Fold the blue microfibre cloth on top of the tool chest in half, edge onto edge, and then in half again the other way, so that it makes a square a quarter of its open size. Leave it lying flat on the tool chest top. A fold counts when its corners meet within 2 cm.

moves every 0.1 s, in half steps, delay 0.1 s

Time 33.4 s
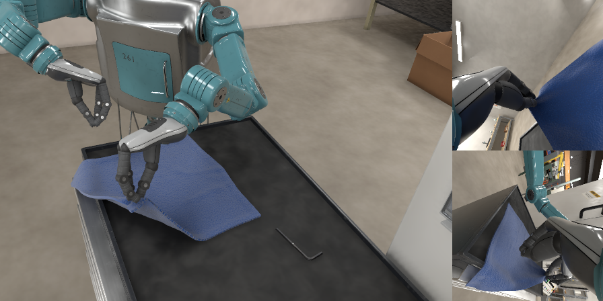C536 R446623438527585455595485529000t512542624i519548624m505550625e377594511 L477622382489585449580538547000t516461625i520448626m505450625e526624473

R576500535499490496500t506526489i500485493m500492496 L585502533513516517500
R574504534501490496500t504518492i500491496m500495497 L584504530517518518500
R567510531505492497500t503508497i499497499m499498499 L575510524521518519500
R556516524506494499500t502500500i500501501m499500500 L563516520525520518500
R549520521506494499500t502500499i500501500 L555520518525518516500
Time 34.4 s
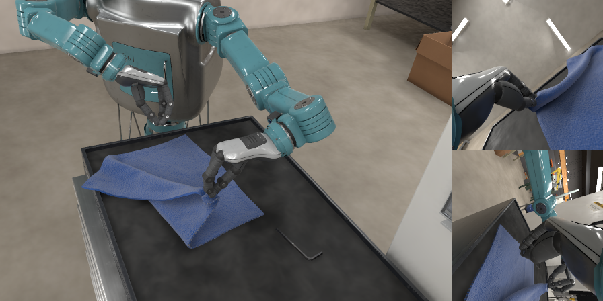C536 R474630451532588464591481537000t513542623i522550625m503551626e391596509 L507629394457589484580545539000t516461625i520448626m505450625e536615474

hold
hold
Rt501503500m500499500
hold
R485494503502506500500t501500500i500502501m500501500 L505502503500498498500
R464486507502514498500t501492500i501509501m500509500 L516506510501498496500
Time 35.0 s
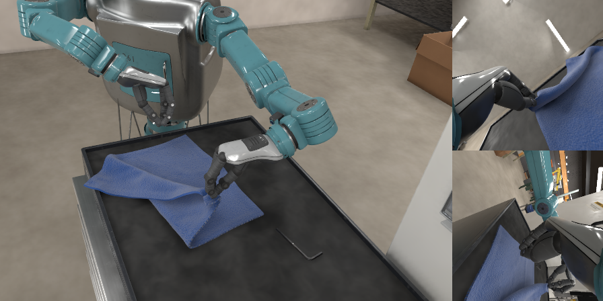C536 R473629451532588464592481535000t513542624i522550625m504551625e389596509 L507629394458590484580544540000t516461625i520448626m505450625e536615475

R444480513505522497500t501483500i500517501m500516500 L525510516502496492500
R431476516507526495500t501483501i500518500m500515500 L528516520504496491500
R422474518508528493500i499513500m500511500 L532518521504496493500
R416472519506532493500 L531520519504498493500
R414474518506532493500i499501500 L529522516504498493500
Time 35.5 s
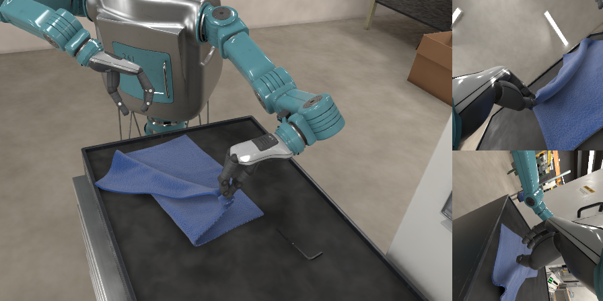C536 R455623455526588461596476510031t515524624i522570626m504569625e366587516 L515634399465593485582538543000t516461625i520448626m505450625e543621479

R414476518508532493500 L525524516504496493500
R414480518508532491500 L522526513501496494500
R414482518506532491500 L518526512501498494500
R419484517504530493500 L514526509
R425486515503528495500 L511524506503500497500
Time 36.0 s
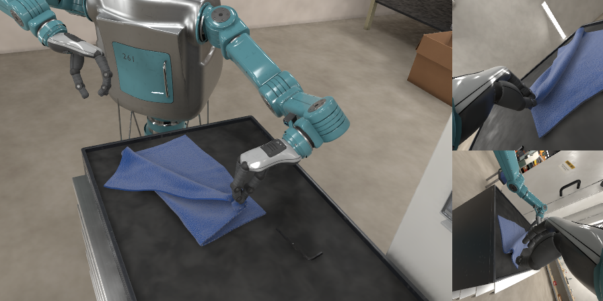C536 R431617460521588458593468480032t515523624i521570626m504570625e347576532 L521640402471595486583532546000t516461625i520448626m505450625e547625483

R438490513503524495500 L509522504
R450492512503518497500 L505518503500498498500
R468496507502512498500 L504512501
L502506500
R498500500
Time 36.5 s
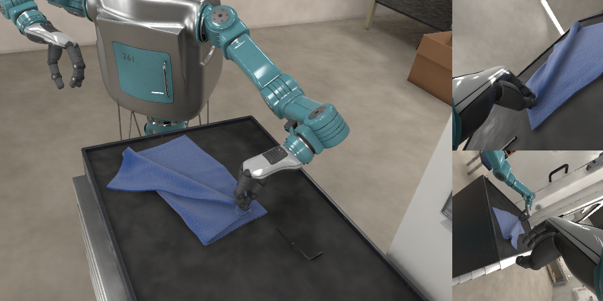C536 R420616463518588456588466466032t515523624i521570626m504570625e341571542 L522644403472595486583531547000t516461625i520448626m505450625e548627484

R500500498500500500500
hold
R500500500
R500496500e503492503 L500502500e503494503
R500490502e507480506 Le503488503
R502480502e509472508 L500502500e497484503
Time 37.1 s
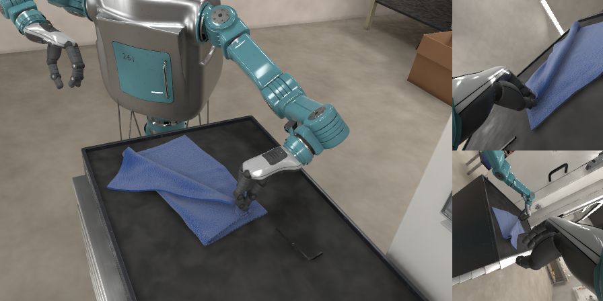C536 R420615463518588456588466466032t515523624i521570626m504570625e342569542 L522644403472595486583531547000t516461625i520448626m505450625e549626484

R502474502e510466508 Le493480505
R500468500e510462508 L500504500e491474504
R500464500e512460509 Le489468504
R500464500e512458509 Le489464504
R500464500e512458509 Le487462503
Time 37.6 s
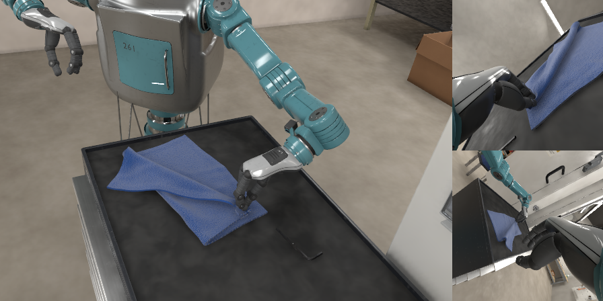C536 R420606463518588456588466466032t515523624i521570626m504570625e345559545 L522645403472595487583531547000t516461625i520448626m505450625e546618486

R498466498e510462508 L500500500e487464501
R500470498e511466506 Le487466501
R500476498e509470506 L500498500e490472500
R500484500e509476504 Le492478498
R498492500e507482504
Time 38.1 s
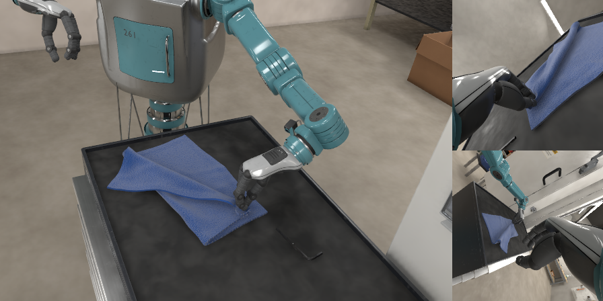C536 R420598463518588457588466466032t515523624i521570626m504570625e348550546 L522644403472595487583531547000t516461625i520448626m505450625e543610486

R498496498
hold
hold
hold
L509498504
L517500506
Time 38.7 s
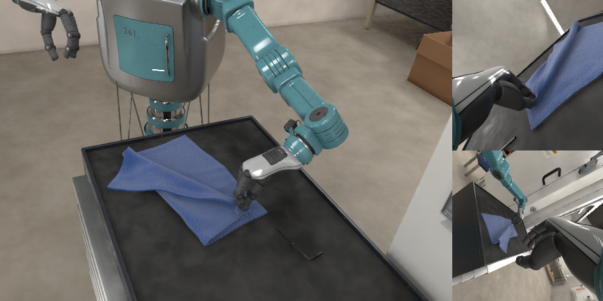C536 R420598463518588456588466466032t515523624i521570626m504570625e348549546 L522644403472595486583531547000t516461625i520448626m505450625e544610486

L515500505
hold
hold
hold
Lt502475489i499517493m499506497
L502500502t501491495i500503497m499495499
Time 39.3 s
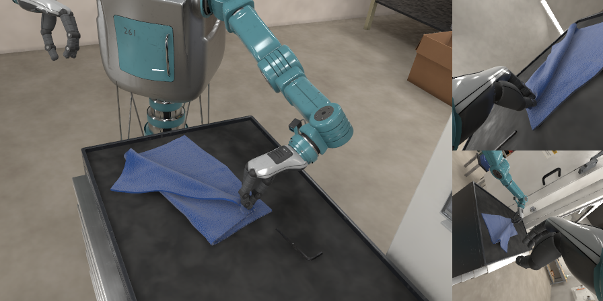C536 R420598463518588456588466466032t515523624i521570626m504570625e348549546 L525644404472595486583531547000t516461625i520448626m505450625e545610487

L503498503t499510499i500486500m499482501
L507496506t499519500i499481500m500484500
L510492508t500521501i500480499m500483501
L510486508t500512500i500490499m500491500
L502466509500500498500t500503500
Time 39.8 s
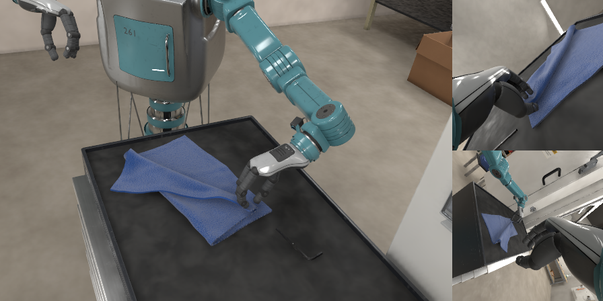C536 R420598463518588456588466466032t515523624i521570626m504570625e348549546 L527643405472595486583531547033t515478625i521428625m504431625e547610488

L486448507i500501500
L457440511503498495500
L428442513506496493500
L403454516506496491500
L386466517506496489500
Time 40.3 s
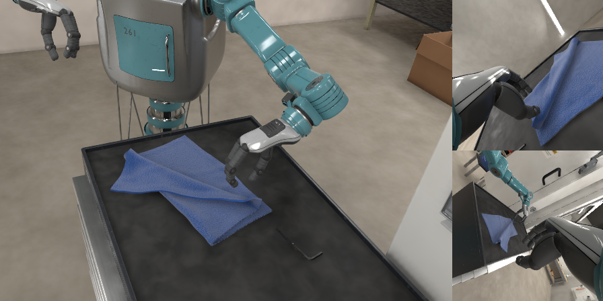C536 R420598463518588456588466466032t515523624i521570626m504570625e348549546 L516630408477597489583525549036t515478625i521428625m504428625e548611490

L380478517507494487500
L377486519507494487500
L377494519506494489500
L377500519506494489500
L381510520508496490500
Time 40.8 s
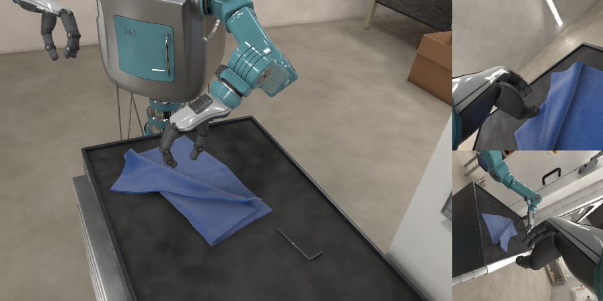C536 R420598463518588457588466466032t515523624i521570626m504570625e348549546 L484626414490599494583512555036t515478625i521428625m504428625e536612484

L388520519508496490500
L404534516506496489500
L428544513504496493500
L458548507503498497500
L479546504
